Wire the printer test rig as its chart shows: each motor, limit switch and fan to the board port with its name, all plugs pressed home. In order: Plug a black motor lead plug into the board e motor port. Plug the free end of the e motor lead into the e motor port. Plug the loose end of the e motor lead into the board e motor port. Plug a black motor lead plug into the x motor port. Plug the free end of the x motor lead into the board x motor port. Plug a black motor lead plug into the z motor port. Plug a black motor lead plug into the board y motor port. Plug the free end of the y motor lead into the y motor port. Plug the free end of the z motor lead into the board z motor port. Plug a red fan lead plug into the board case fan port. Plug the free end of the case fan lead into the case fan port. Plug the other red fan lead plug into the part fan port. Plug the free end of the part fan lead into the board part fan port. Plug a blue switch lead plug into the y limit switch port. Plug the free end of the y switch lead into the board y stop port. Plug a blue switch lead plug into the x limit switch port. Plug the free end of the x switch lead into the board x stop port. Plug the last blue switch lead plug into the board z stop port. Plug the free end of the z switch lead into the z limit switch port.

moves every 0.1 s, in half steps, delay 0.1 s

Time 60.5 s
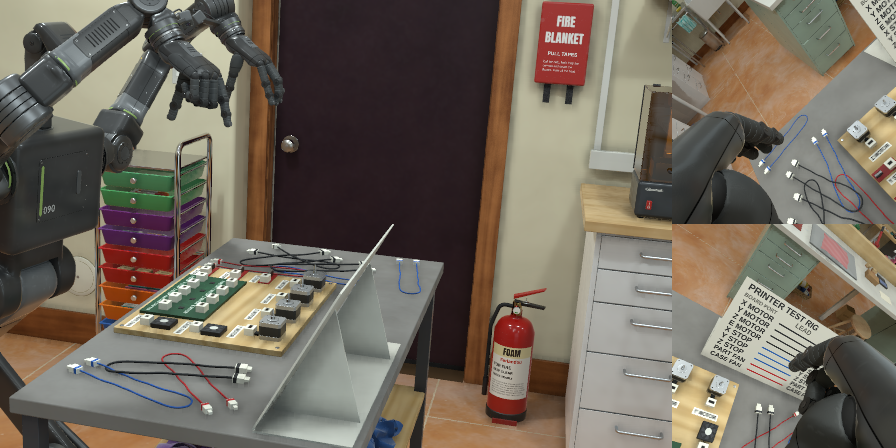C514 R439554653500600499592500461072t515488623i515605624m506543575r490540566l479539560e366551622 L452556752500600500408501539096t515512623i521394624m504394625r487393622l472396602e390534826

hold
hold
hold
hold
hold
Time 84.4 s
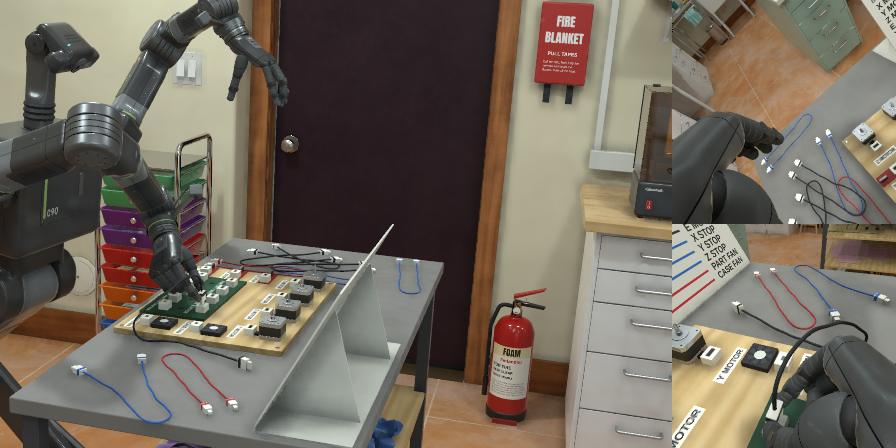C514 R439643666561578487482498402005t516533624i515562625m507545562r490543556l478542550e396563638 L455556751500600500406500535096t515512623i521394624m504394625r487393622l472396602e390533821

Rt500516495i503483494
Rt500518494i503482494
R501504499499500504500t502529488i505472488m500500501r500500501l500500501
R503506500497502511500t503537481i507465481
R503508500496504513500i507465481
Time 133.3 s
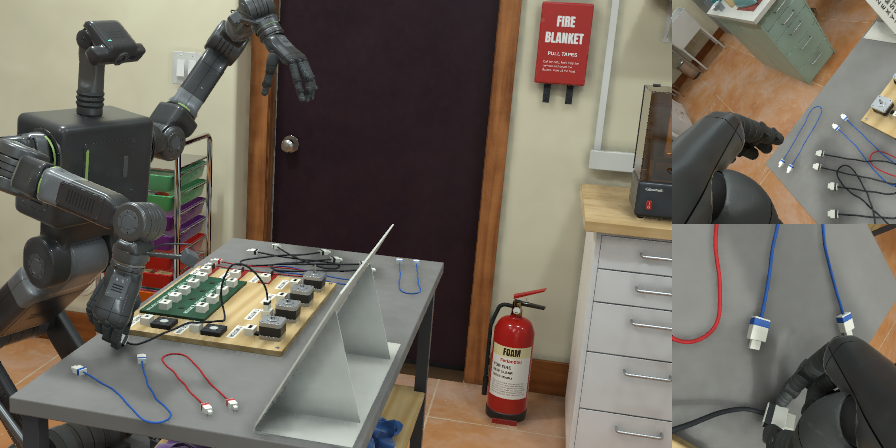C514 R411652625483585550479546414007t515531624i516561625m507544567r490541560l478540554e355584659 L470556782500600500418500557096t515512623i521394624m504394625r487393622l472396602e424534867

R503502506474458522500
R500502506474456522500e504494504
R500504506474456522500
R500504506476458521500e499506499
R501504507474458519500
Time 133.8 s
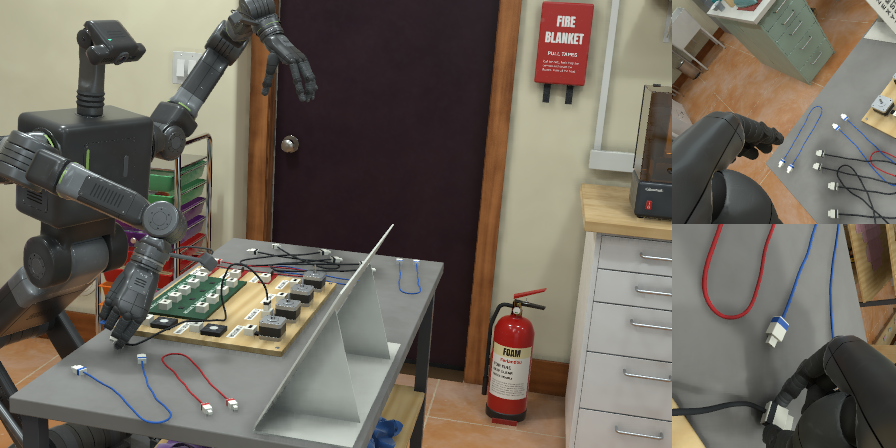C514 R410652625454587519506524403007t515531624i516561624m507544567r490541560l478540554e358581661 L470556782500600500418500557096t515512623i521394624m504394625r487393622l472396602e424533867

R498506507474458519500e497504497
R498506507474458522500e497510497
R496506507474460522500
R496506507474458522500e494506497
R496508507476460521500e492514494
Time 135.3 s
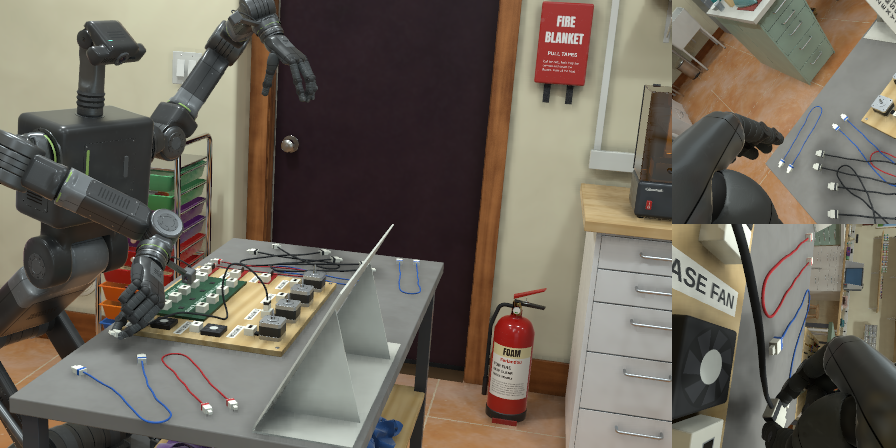C514 R411647626446571455560495420005t516533624i516562625m507544566r490542559l478541553e350579658 L470556782500600500418500557096t515512623i521394624m504394625r487393622l472396602e424534867

R522434540517516437500t500510497i501490497m500501498r500501498
R532452550517522439500t501513496i502487496m500500498
R537464559512528441500t501511497i502490497l500500499
R541478563511532445500
R543484567511534445500t500509497i501491497
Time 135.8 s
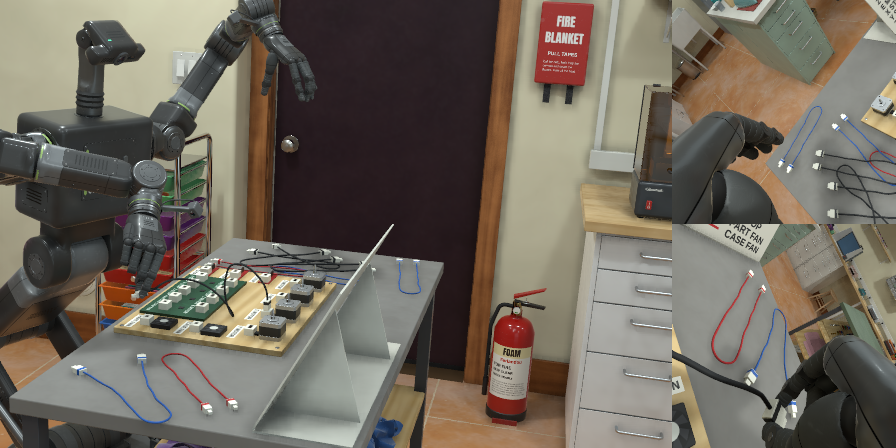C514 R419632637485595471539479410006t516532624i516561625m507545563r490543556l478541551e340576656 L469556782500600500418500557096t515512623i521394624m504394625r487393622l472396602e424534867

R544490569511534445500
R544496569511534445500
R541502566512532444500
R537506564511530439500
R532512556510524435500
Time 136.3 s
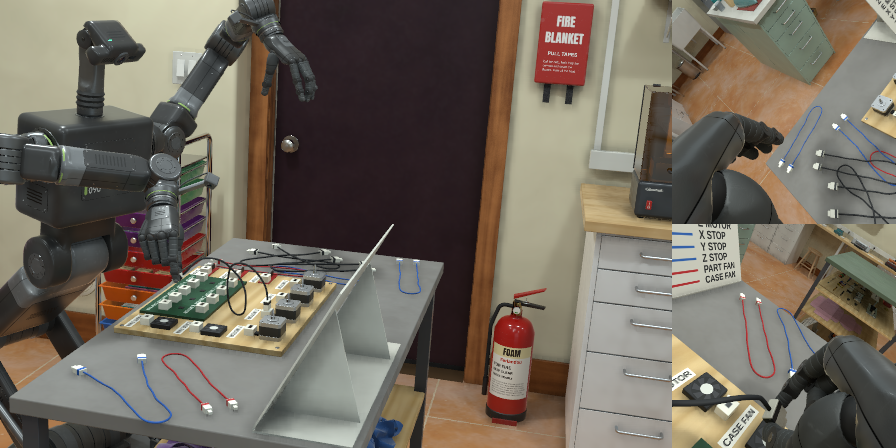C514 R432630654525594479499478402006t516532624i516561625m507545563r490543556l478541551e348580657 L470556782500600500418500557096t515512623i521394624m504394625r487393622l472396602e424534867

R525522548508520434500
R516534534509512438500
R508546523507508446500
R503544511503504463500t501511497i502490497
R500534506502502479500t500509498i501491498
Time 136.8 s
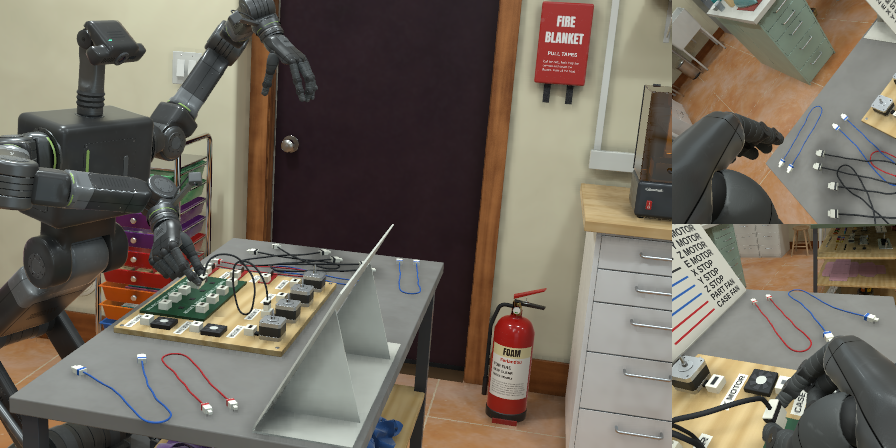C514 R439636665567571478476492403006t516532624i516561625m507545563r490543556l478541551e351592657 L470556782500600500418500557096t515512623i521394624m504394625r487393622l472396602e424534867

R500516500502500490500
hold
hold
hold
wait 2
R497498500
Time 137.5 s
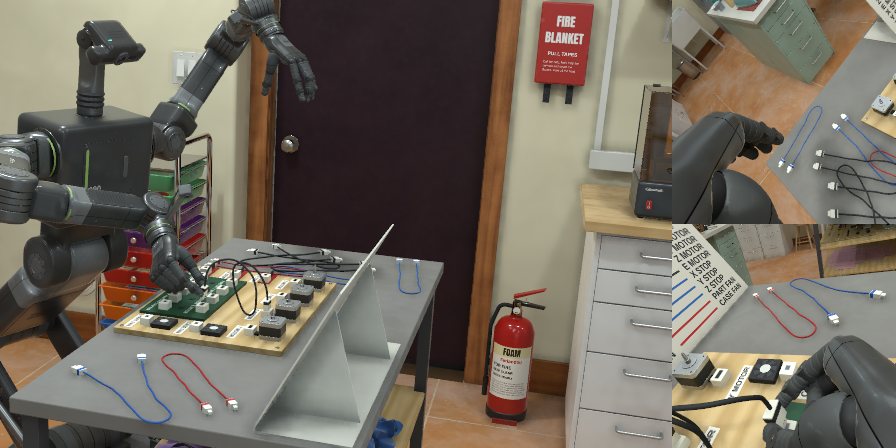C514 R440641666574564478475496403006t515532624i515561625m507544563r490543556l478541551e350596656 L470556782500600500418500557096t515512623i521394624m504394625r487393622l472396602e424534867

R496498499
hold
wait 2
R501502499
R504506499499500501500
R503510500
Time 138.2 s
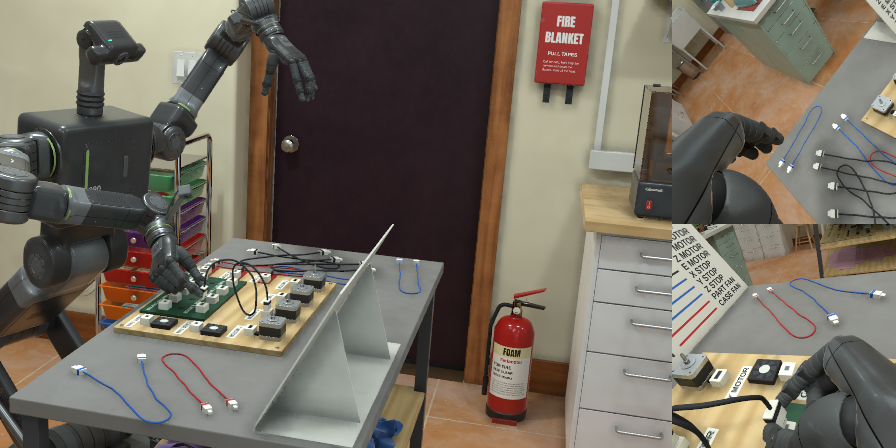C514 R440641665574564478475496403006t515532624i515561625m507544563r490543556l478541551e350596656 L470556782500600500418500557096t515512623i521394624m504394625r487393622l472396602e424534867

R500508500
R497510500i502490497e504498501
R497508500
R499504501
hold
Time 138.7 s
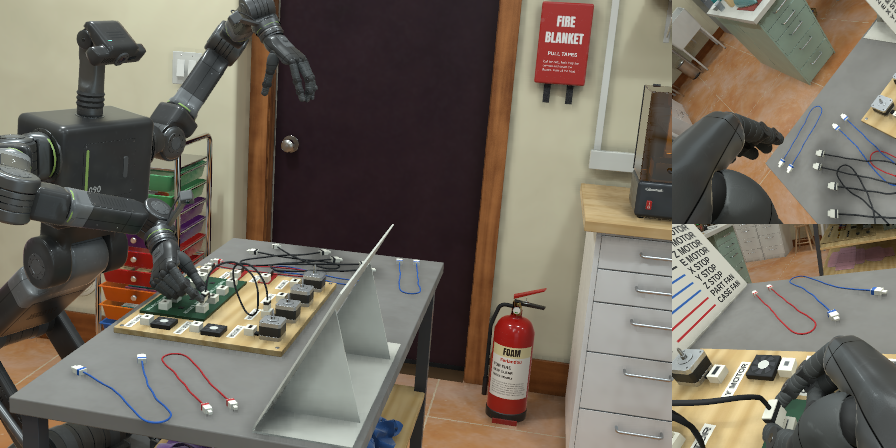C514 R440644665573564478475495403006t515532624i516561625m507544563r490543556l478541551e351596657 L470556783500600500418500557096t515512623i521394624m504394625r487393622l472396602e424534867

Rt501512497i502488496
Rt501514496i502485495
Rt501516495i502483494
R497500500501500501500
R496500501503502506500i502485494
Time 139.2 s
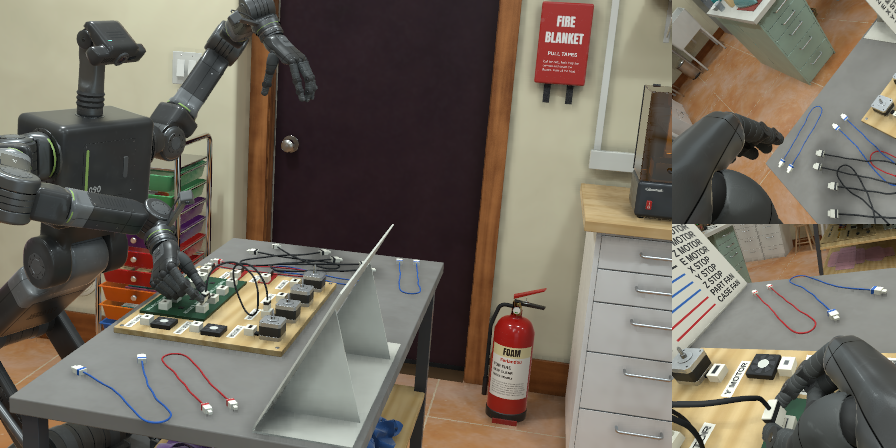C514 R440644665573564478475495403006t515532624i516561625m507544563r490543556l478541551e351596657 L470556783500600500418500557096t515512623i521394624m504394625r487393622l472396602e424534867

R496500501504502510500t501514496i502487495
R496500501504502510500t501512497i502488496
R496500501504500507500t500511497i502489497
Rt500510497i502490497
hold
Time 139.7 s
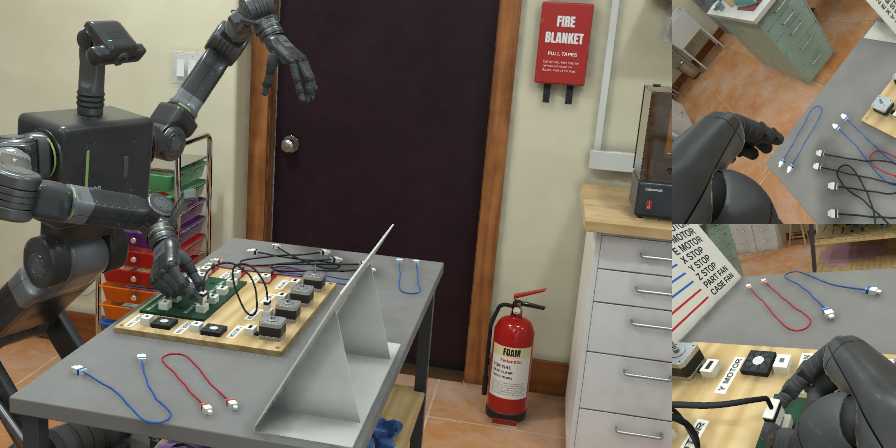C514 R439644666569569479474496403006t516532624i516561625m507545563r490543556l478541551e352595657 L470556782500600500418500557096t515512623i521394624m504394625r487393622l472396602e424534867

Rt499509498i501490497
hold
R499500501500500500500t499512496i501487495
R497504500496498496500t501525490i504476489m500500502r500500501l501500501
R496510501492494491500t503537482i507465481
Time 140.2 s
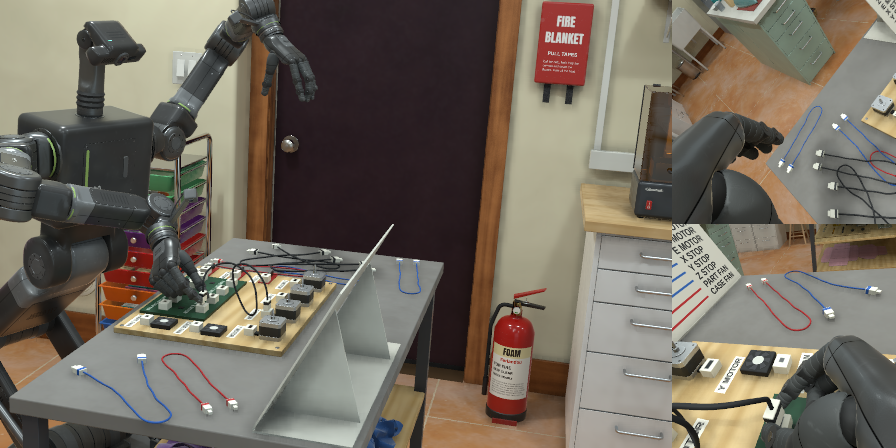C514 R440644666569569479474496403006t516532624i516561625m507545563r490543556l478541551e352595657 L470556782500600500418500557096t515512623i521394624m504394625r487393622l472396602e424534867

R496512501494494497500t503537482i507465481m500500501
R497514500500498506500i506465480m500501499r499500499
R499516499504500510500l500500499
R500518500504500513500
R500514500
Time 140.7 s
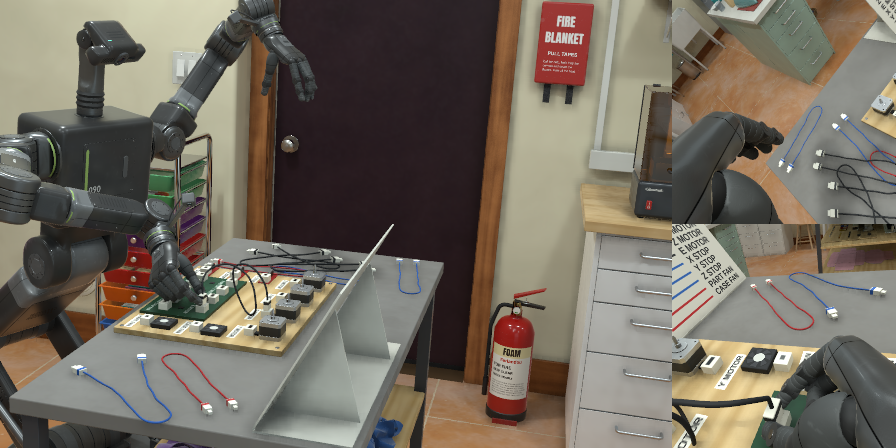C514 R439646666569569479477494403005t517533624i516560625m507545563r490543556l478541551e351596657 L470556783500600500418500557096t515512623i521394624m504394625r487393622l472396602e424534867

hold
R499508499
R499504499
R499500499
R499498499
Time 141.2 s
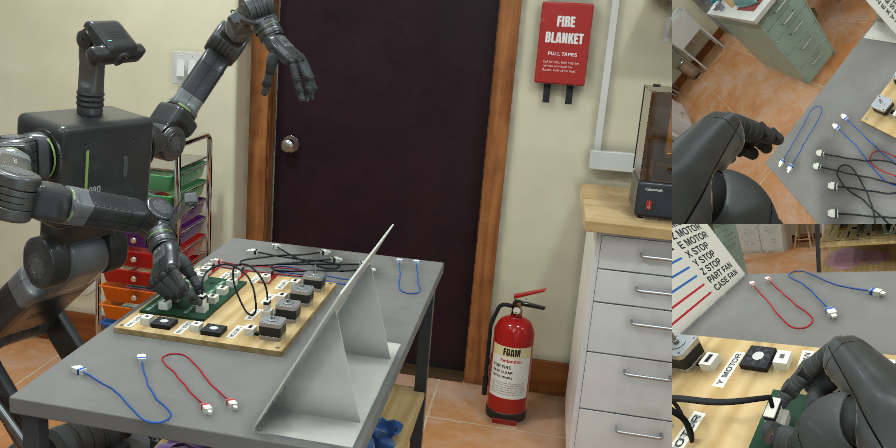C514 R439646666568571480477494403005t517533624i516560625m507545563r490543556l478541551e351596657 L470556783500600500418500557096t515512623i521394624m504394625r487393622l472396602e424534867

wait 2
R499498501t500520493i503480492
Rt501500500i500499500
R500496500t500499500i500501500
R497494500t500498500i500501500
R489478505t500498500i500501500
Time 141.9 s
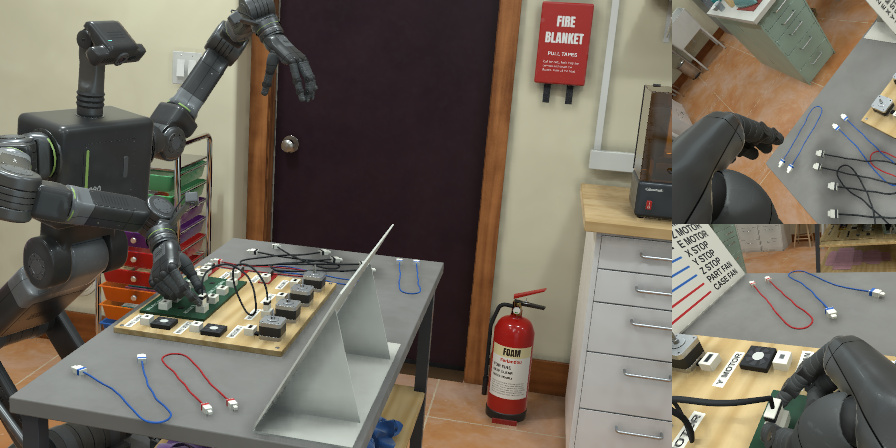C514 R439646666567571480477494403008t517531624i516563625m507545563r490543556l478541551e352595657 L470556782500600500418500557096t515512623i521394624m504394625r487393622l472396602e424534867

R476456512t500498500i500502500
R460418522t500493500i500507500m500498503r500499504l500499503
R447390529t499494500i500507500m499500506
R442376532500500503500i499504500m499500506r500498507l501498506
R444380526500496511500t499499500m499500506e465416504
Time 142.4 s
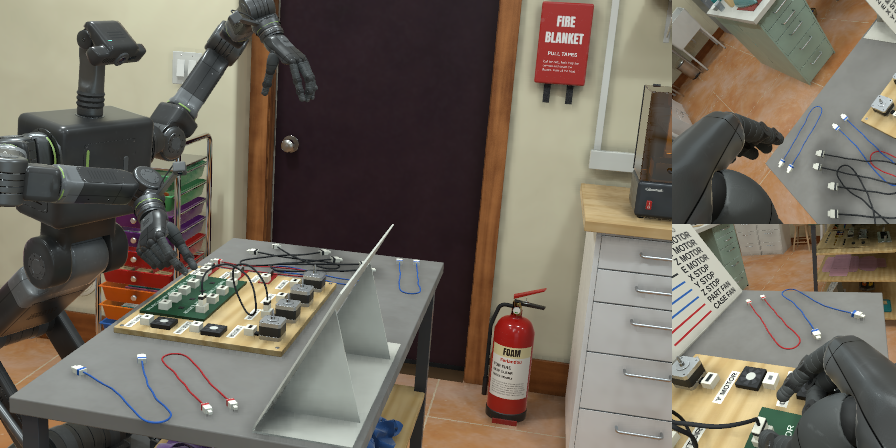C514 R431628671567571480477494403017t516525624i516570625m506544567r490542559l478540553e347589656 L470556782500600500418500557096t515512623i521394624m504394625r487393622l472396602e424534867

R460396514498488535500m500499505r500501503l501500503e469402511
R475412500496476557500m500499504r500500502l500500502
R492438483492462564500m500500502r500500502
R503454463488450556500m500500502l500500502
R507460441482442542500
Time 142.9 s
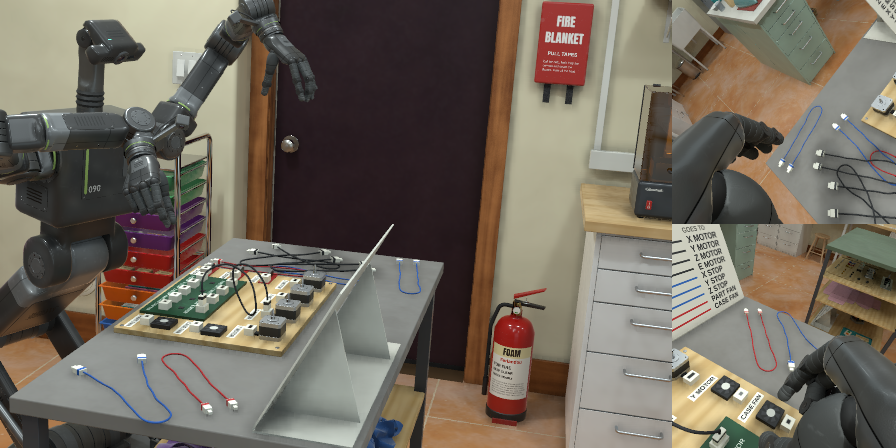C514 R423607671540591487501486401018t515524624i515570625m506543573r490541565l478539558e339570658 L470556783500600500418500557096t515512623i521394624m504394625r487393622l472396602e424533867

R507460424478436529500r500499501l501500501
R507458412474436514500
R507456410473440504500
R504464427475456497500
R501474449479472493500
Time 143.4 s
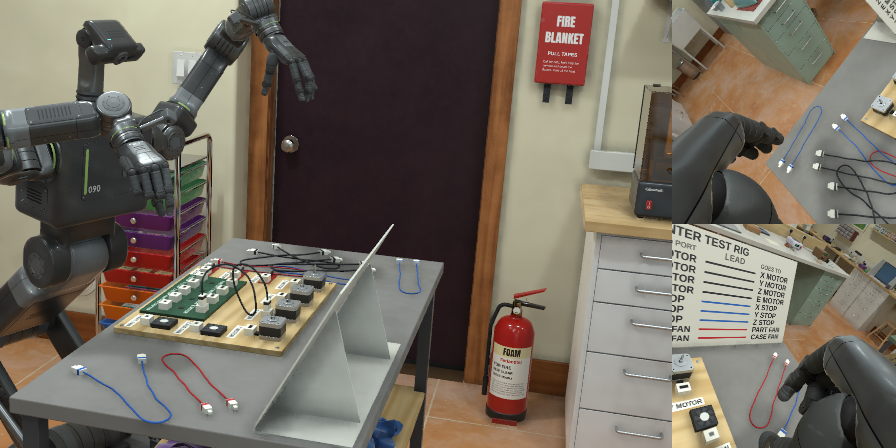C514 R424597651529595486553472420017t515524624i515570625m506543574r490540566l479539559e324572656 L469556782500600500418500557096t515512623i521394624m504394625r487393622l472396602e424533867

R502488476487486493500
R500494492
hold
hold
hold
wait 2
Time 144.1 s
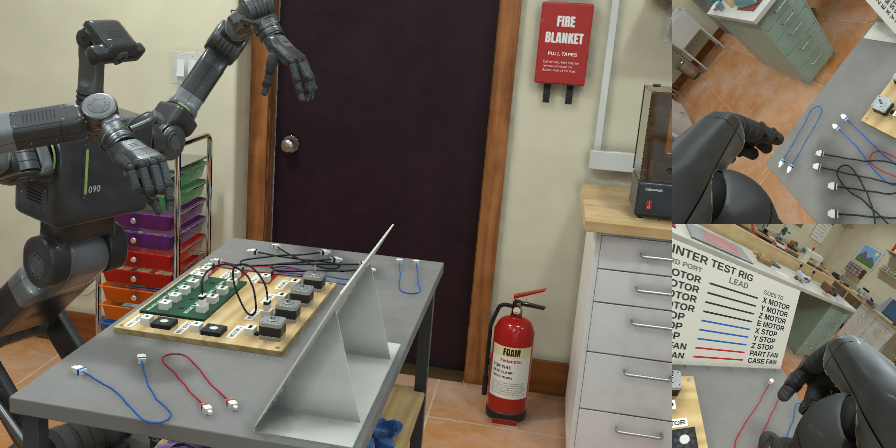C514 R425595646534592481558464427017t515524624i515570625m506543574r490540566l479539559e318575655 L469556782500600500418500557096t515512623i521394624m504394625r487393622l472396602e424533867

R500500503
hold
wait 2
B499503504
B496513515
B491526531
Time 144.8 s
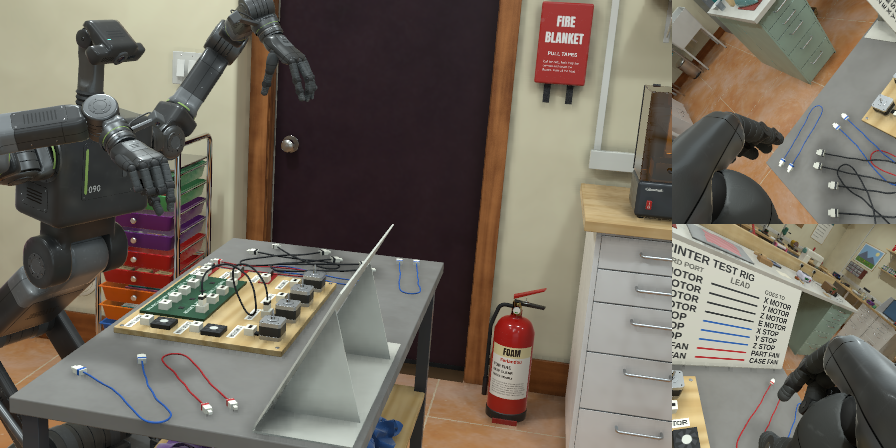C514 R426596647534592482559464427017t515524624i515570625m506543574r490540566l479539559e318575655 L470556783500600500418500557096t515512623i521394624m504394625r487393622l472396602e424533867

B486540546
B481550558
B479557566
R499496504500500500500 B478558569
B478556567
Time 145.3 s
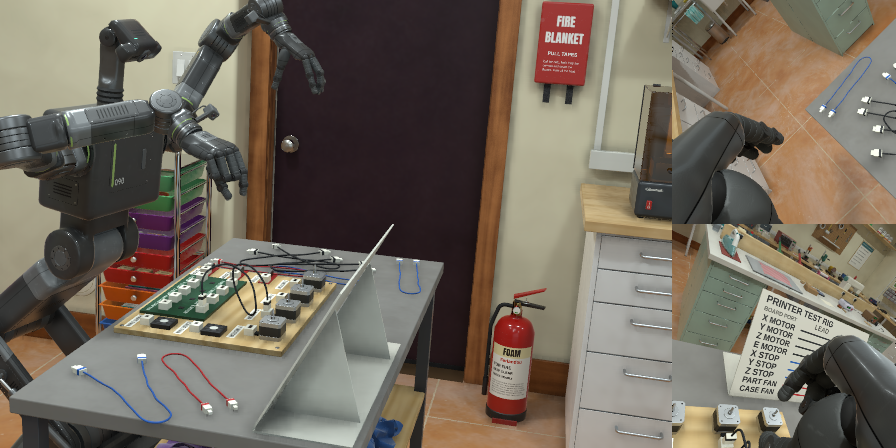C514 R457595691537592488572464440017t515524624i515570625m506543574r490540566l479539559e346574674 L474556832500600499408500540096t515512623i521394624m504394625r487393622l472396602e414534901

B480550560
B484542550
B489530536
B495516519
hold
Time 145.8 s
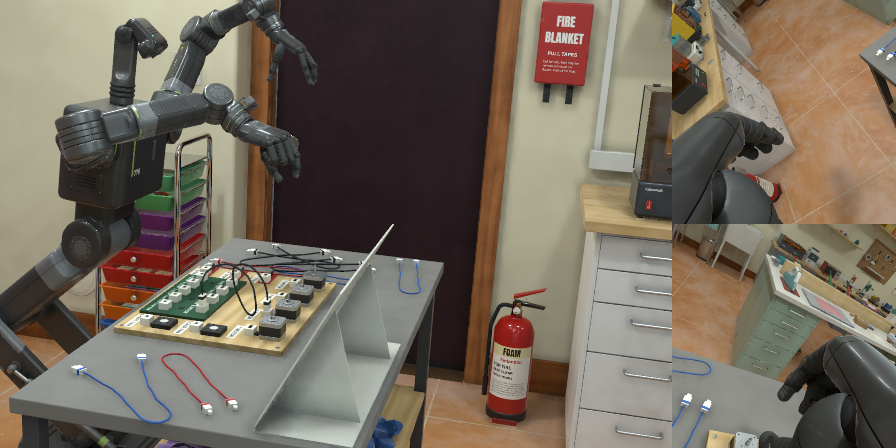C514 R476595733538592495581464453017t515524624i515570625m506543574r490540566l479539559e373575701 L468556876500600499403500523096t515512623i521394624m504394625r487393622l472396602e395533936

hold
hold
hold
hold
hold
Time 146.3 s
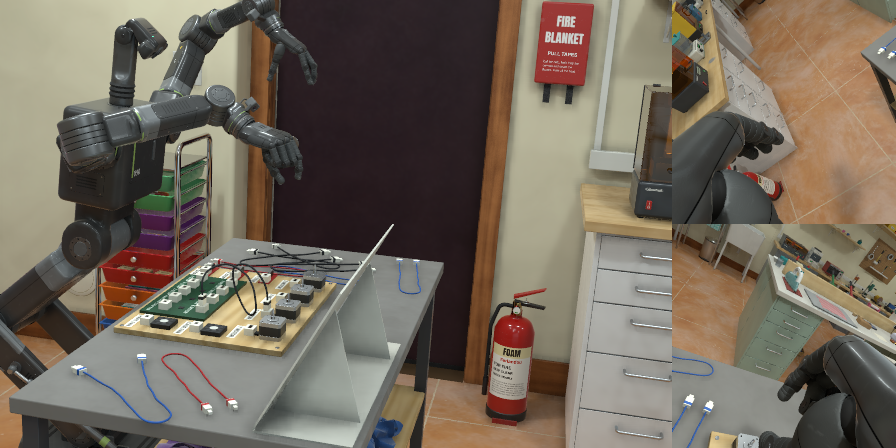C514 R477596733538592496581464454017t515524624i515570625m506543574r490540566l479539559e374575702 L468556876500600500403500523096t515512623i521394624m504394625r487393622l472396602e394533938

hold
hold
R500500500501502499500
R506506506506510497500t500503500i500498500
R513512513511524497500t500507499i501493499m500500498r500501498l500500498
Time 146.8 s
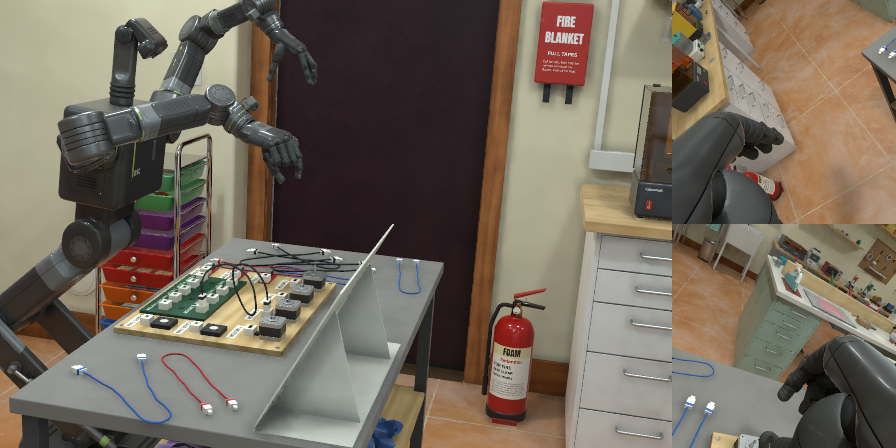C514 R477596734539592496581464453017t515524624i515570625m506543574r490540566l479539559e375575702 L468556876500600500403500523096t515512623i521394624m504394625r487393622l472396602e394533938

R522526523520542495500t500502500i500499500m500501500r501500500l500499500
R531536529528556492500t500498500m500500501r500500501l500500501
R535544533533562491500
R538544533534564492500m500500501
R536542535534564492500
